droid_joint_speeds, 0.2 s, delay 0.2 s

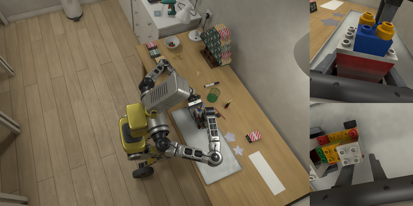R joints 94 33 -87 112 -85 94 -110, 384 -90 73, 0 -1 -100, 15 -99 1, 34. L joints 62 50 -85 114 123 -19 121, 401 -7 41, 14 -94 -31, -99 -15 -1, 84. Torso joints 230. Base. Camera -115 -569 1454, 14 46 -88, 97 -24 2

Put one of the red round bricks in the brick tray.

[0.00, 0.00, 0.00, 0.00, 0.00, 0.00, 0.00, 0.69, 0.00, 0.00, 0.00, 0.00, 0.00, 0.00, 0.00, 0.24, 0.000, 0.000, 0.000, 0.00]
